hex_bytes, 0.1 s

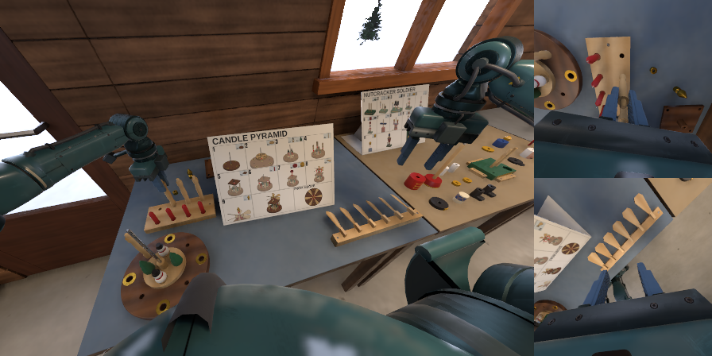R 363 269 342, 0 100 -1, 95 -1 -30, 50. L -341 421 408, 0 100 0, -4 0 100, 17. Base. Head -17 43. Camera 549, 0 69 73, 100 0 0

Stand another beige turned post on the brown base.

8008008008008008008C88007FC7777FE7FF81CE6A800800800800800
